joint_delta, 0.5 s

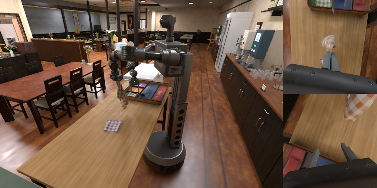R joints 67 44 -108 123 -38 -21 61, 347 -138 159, 0 50 -87, 100 0 0, 71. L joints 99 11 -107 87 -67 21 38, 522 50 327, -16 -19 -97, -76 65 0, 2. Torso joints 920. Base. Camera 534 1261 841, -16 -88 -45, -98 18 0

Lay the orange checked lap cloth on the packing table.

R506498488499509501499500 L477511500539513464523498 T501 B500500500
